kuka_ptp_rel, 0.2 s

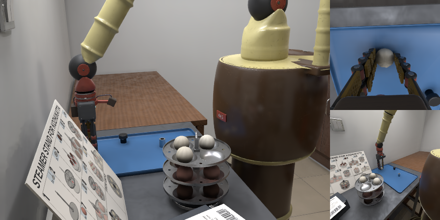R joints 7 36 51 59 0 33 3, 654 -73 37, 0 0 -100, -17 -99 0, 39. Torso joints 357. Camera 799 912 490, -37 -88 -31, -92 39 -2

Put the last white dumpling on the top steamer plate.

PTP_REL {A1 -0.17, A2 -3.14, A3 -0.08, A4 2.01, A5 0.01, A6 1.18, A7 0.15}
GRIP(33.7)
